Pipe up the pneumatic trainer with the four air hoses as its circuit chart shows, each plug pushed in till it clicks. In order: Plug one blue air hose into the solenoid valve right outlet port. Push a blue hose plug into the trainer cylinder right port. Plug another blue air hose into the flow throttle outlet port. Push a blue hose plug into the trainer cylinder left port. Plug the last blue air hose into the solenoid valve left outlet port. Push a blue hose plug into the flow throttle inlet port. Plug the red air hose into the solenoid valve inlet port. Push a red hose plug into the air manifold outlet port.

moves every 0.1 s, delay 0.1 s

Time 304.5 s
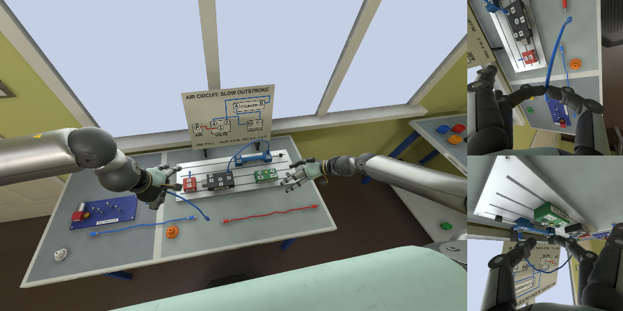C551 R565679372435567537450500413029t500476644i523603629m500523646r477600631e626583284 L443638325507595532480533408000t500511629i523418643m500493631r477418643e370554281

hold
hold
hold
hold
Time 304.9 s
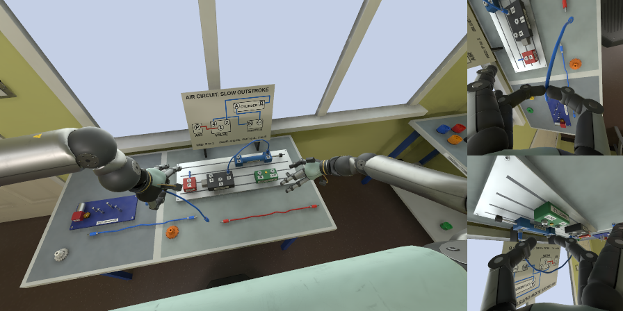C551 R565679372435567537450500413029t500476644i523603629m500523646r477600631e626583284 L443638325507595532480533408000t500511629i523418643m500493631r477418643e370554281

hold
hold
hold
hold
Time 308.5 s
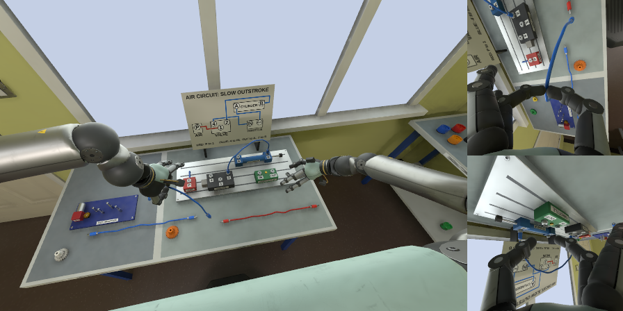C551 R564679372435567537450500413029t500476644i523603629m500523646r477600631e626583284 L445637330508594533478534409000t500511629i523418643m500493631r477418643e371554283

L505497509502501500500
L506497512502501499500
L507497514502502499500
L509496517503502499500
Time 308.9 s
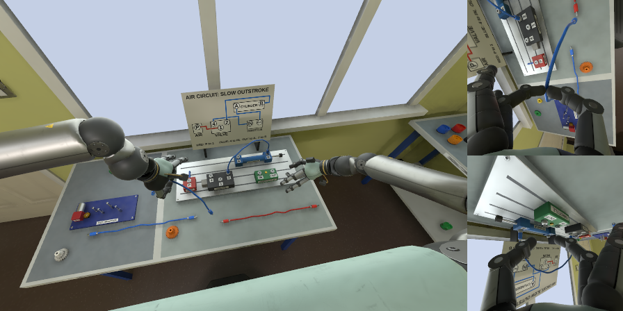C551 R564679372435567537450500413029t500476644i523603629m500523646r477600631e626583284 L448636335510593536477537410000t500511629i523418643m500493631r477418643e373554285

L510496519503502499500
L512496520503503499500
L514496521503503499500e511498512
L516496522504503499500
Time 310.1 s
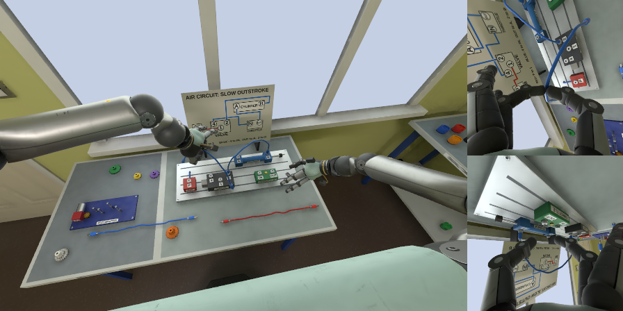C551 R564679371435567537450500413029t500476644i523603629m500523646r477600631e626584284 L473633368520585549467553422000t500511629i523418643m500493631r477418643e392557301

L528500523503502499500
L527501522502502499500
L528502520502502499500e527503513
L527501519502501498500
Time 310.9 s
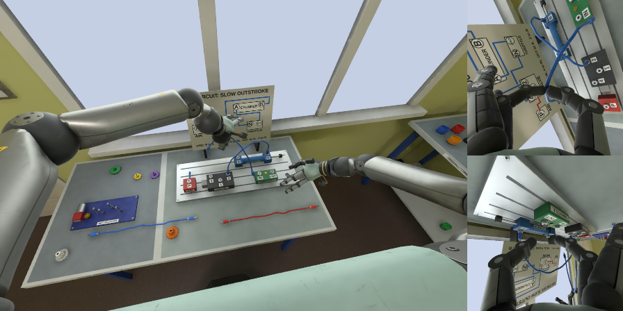C551 R564680371435567537450500413029t500476644i523603629m500523646r477600631e625584284 L498636386525582552464558427000t500511629i523418643m500493631r477418643e416561310

L524502512502501499500
L522502510502501499500
L520501509
L518501507501501499500
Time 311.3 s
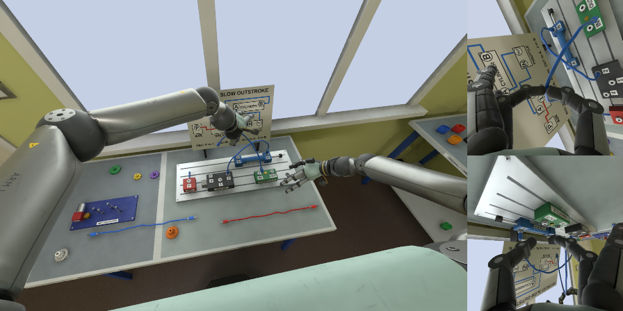C551 R564680371435567537450500413029t500476644i523603629m500523646r477600631e625584284 L508637391527580553464560428000t500511629i523418643m500493631r477418643e426562312

L516501506
L513502505501501500500
L511501504502501500500
L510500503
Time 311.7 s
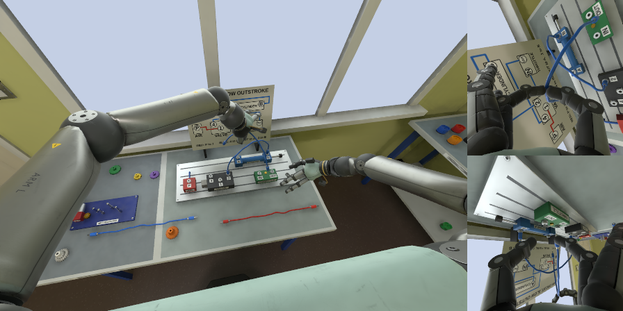C551 R564680371435567537450500413029t500476644i523603629m500523646r477600631e625584284 L514638394528580554463561430000t500511629i523418643m500493631r477418643e433563313

L509500502501500499500
L507500502
L505500501
L504499501
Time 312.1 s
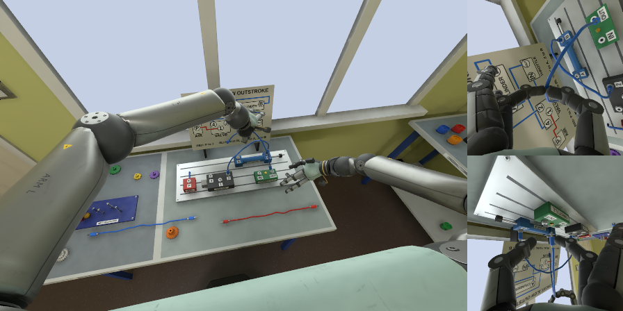C551 R564680371435567537450500413029t500476644i523603629m500523646r477600631e625584284 L518638396529579554463561430000t500511629i523418643m500493631r477418643e437564313

L503500500
L502500500
L502499499501501500500
L501498499
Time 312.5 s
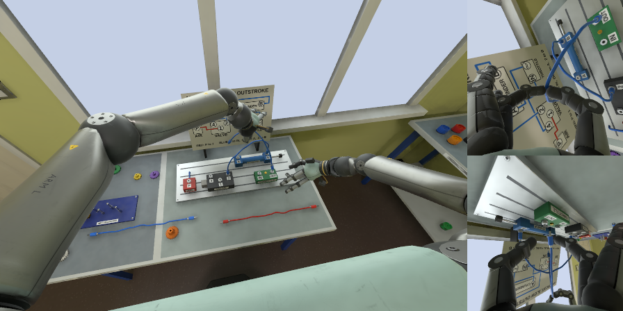C551 R564680371435567537450500413029t500476644i523603629m500523646r477600631e625584284 L520639396529579554463562431000t500511629i523418643m500493631r477418643e439564313

hold
hold
hold
hold
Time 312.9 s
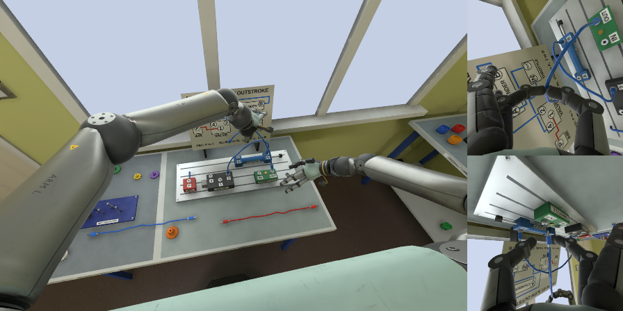C551 R564680371435567537450500413029t500476644i523603629m500523646r477600631e625584284 L520639396529579555462562431000t500511629i523418643m500493631r477418643e439564313

hold
L499498497
hold
hold
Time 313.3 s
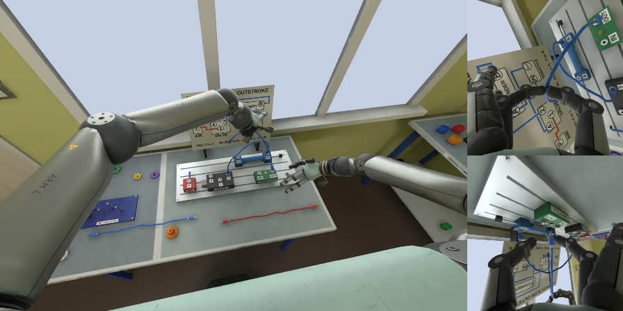C551 R564680371435567537450500413029t500476644i523603629m500523646r477600631e625584284 L520638396529579555462562431000t500511629i523418643m500493631r477418643e439564313

hold
hold
hold
hold
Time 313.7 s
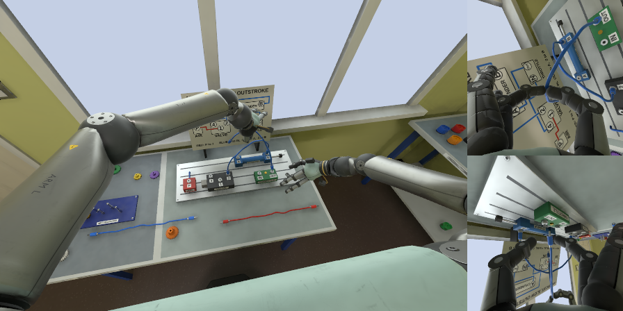C551 R564680371435567537450500413029t500476644i523603629m500523646r477600631e625584284 L520638396529579555462562431000t500511629i523418643m500493631r477418643e439564313

hold
hold
R497500499499500498500
R495501499498500496500
R492501500498500494500
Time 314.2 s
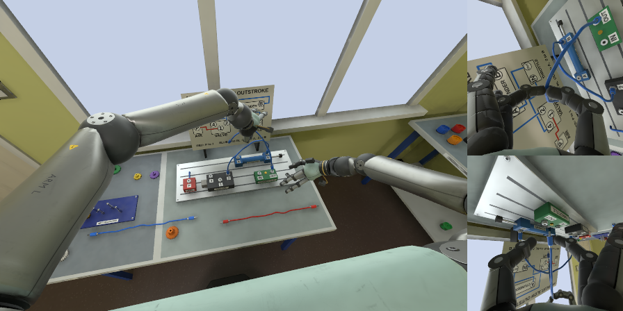C551 R563680371437568536450500413029t500476644i523603629m500523646r477600631e625584285 L520638396529579555462562431000t500511629i523418643m500493631r477418643e439564313

R490502500497500493500
R488502502496500493500
R486502503496500492500
R485501505496500492500
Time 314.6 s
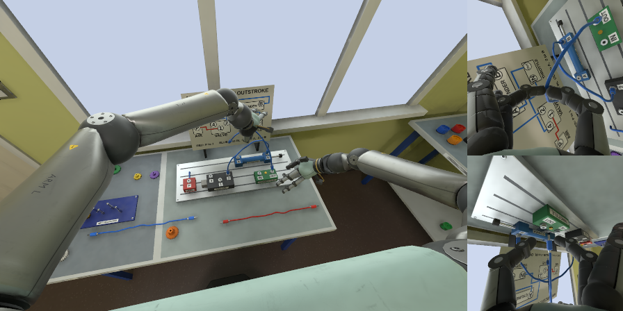C551 R559681372444576533450500413029t500476644i523603629m500523646r477600631e622585289 L520638396529579555462562431000t500511629i523418643m500493631r477418643e439564313

R484500505496500492500
R483500505496500492500
R483500506497500493500
R482499508498501495500
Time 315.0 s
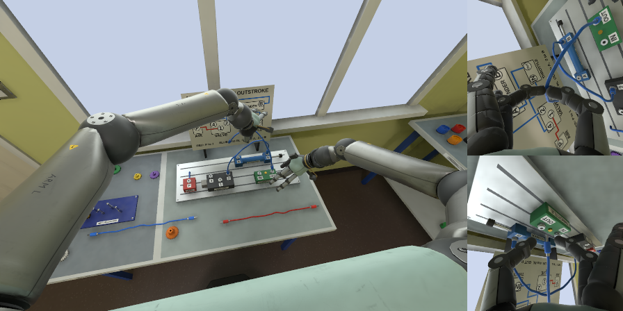C551 R553682375453583528450501413029t500476644i523603629m500523646r477600631e617586295 L520638396529579555462562431000t500511629i523418643m500493631r477418643e439564313

R482499508
R485499507499500499500
R490499504
R494498502
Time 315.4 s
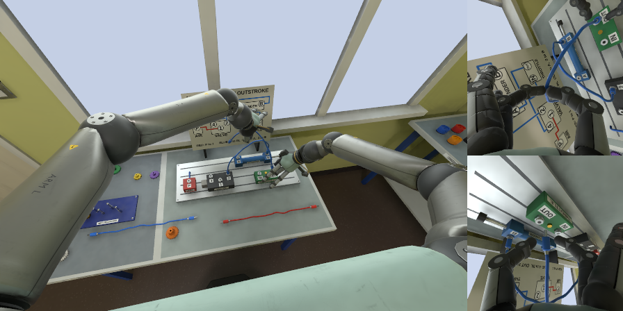C551 R547682379455585527450501414029t500476644i523603629m500523646r477600631e612588300 L520638396529579555462562431000t500511629i523418643m500493631r477418643e439564313

hold
hold
hold
R499499498t500502501m500498501r500502498
R498499497t500504501m500496501
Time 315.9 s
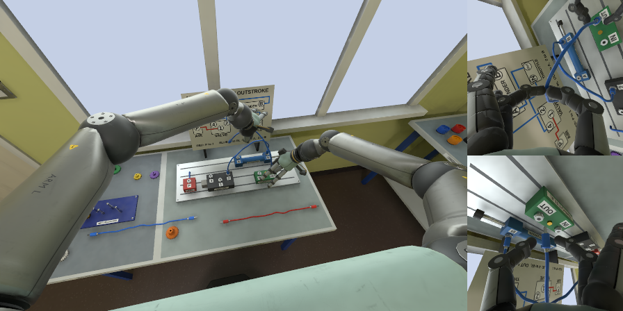C551 R546682379456586527450501414029t500476644i523603629m500523646r477600631e611588300 L520638396529579555462562431000t500511629i523418643m500493631r477418643e439564313

R498499497t500504500m500496500
Rt500505500m500494500
Rt500506500m500494500
Rm500495500
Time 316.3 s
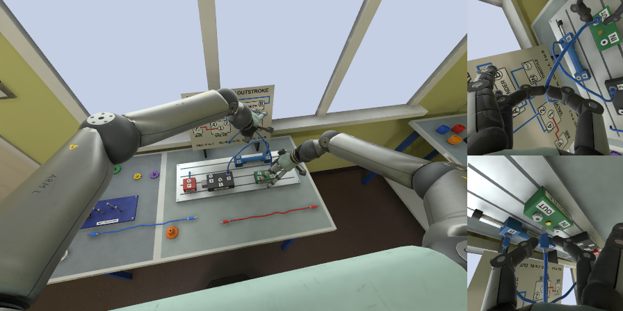C551 R545682379456586527450501414019t500481645i523603629m500518647r477600632e612588300 L520638396529579555462562431000t500511629i523418643m500493631r477418643e439564313

Rt500505500m500494500
Rt500505500m500494500
R500499499501500501500t500501499m500498499 L500499498
R502499500502500502500t500511495i500498501m500483492r500501499 L501500497
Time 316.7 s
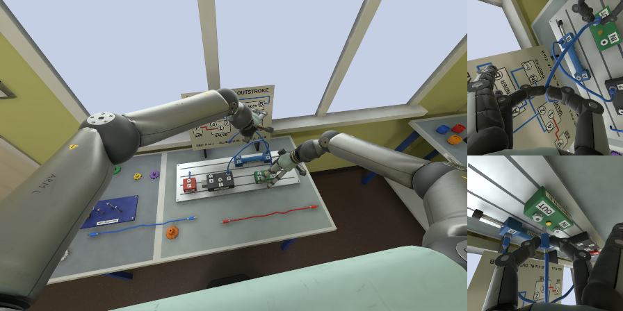C551 R545682379455585527450501414011t500485646i523603629m500514648r477600632e612588300 L520638396529579555462562431000t500511629i523418643m500493631r477418643e439564313

R503499501502500504500t500522489i500496504m500468481r500498501 L502500496
R503500501501500505500t500529483i500494505m500459471r500495504 L503500496e506498500
R503500501502500505500t500525486i500494505m500463476r500494504 L503500497
R503501501502500505500t500519491i500494505m500470483r500495504 L502500497
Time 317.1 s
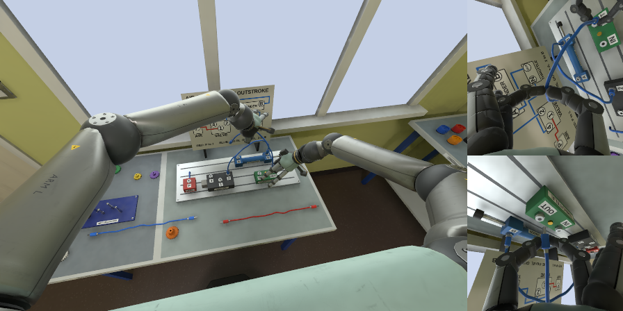C551 R547683380450582529450500414006t500488644i523598633m500512646r477594637e613589298 L522639395529578555462562431000t500511629i523418643m500493631r477418643e440564313

R503501500502500505500t500512495i500494505m500477489r500496503 L502501496
R502501500502500505500t500511496i500493505m500479491 L503500496
R502501500502500505500 L503500496
R502502499502500506500t500512495m500479490 L503500496
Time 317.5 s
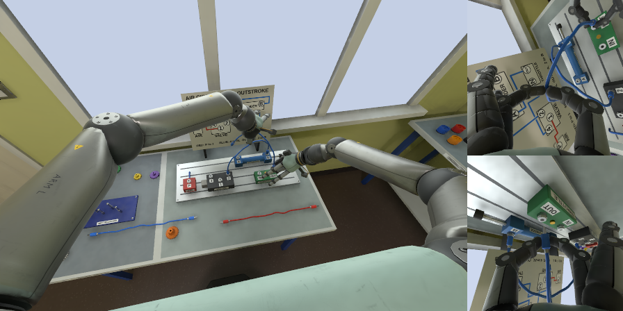C551 R548684380444577531450498414007t500487644i523590639m500512646r477589640e614590296 L523640394529579555462562431000t500511629i523418643m500493631r477418643e442564313

R501502499503500506500i500497502 L503500496
R500503499502500505500 L503500496
R499504498502500505500 L503500496
R499504499502500505500 L503500496
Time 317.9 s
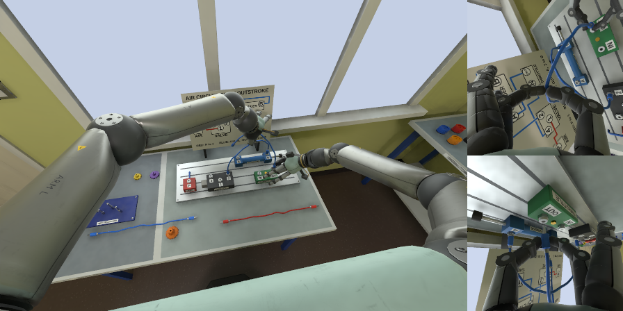C551 R548685381438571533450497413007t500487644i523587641m500512646r477588641e613592295 L525640393529579555462562431000t500511629i523418643m500493631r477418643e443565313

R500504498502500504500i500501499 L502500497
R499501499501501503500
R499500499i500500499 L499499498
Ri500497501
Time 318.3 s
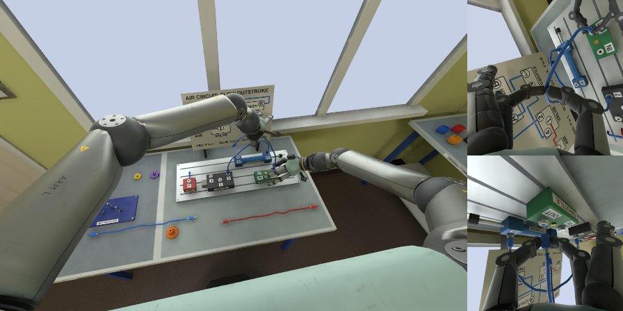C551 R548687381435567535450496414007t500487644i523587641m500512646r477588641e613594294 L526641393529579555462562431000t500511629i523418643m500493631r477418643e443565312

Ri500495503
Ri500494503
hold
hold
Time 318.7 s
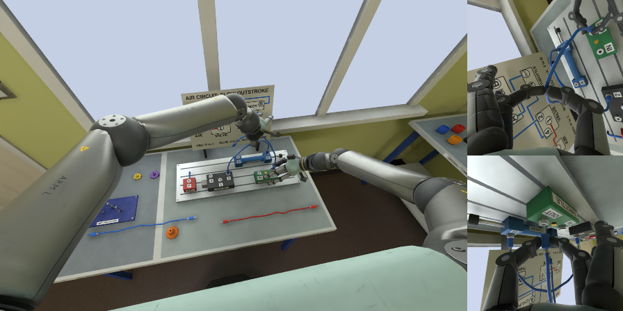C551 R548687381435567535449496414007t500487644i523581644m500512646r477588641e613594294 L526641393529579555462562431000t500511629i523418643m500493631r477418643e443565312

Ri500497501
hold
hold
hold
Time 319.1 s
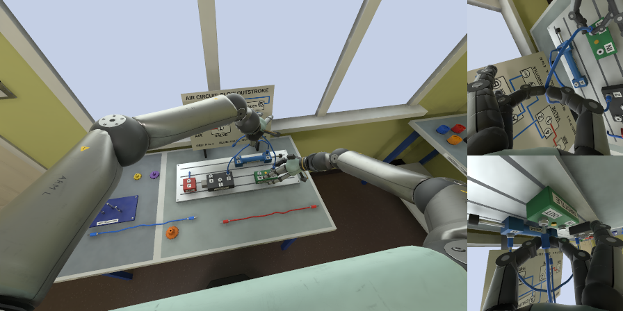C551 R548687381435567535449496414007t500487644i523578645m500512646r477588641e613594294 L526641393529579555462562431000t500511629i523418643m500493631r477418643e443565313

hold
hold
hold
hold
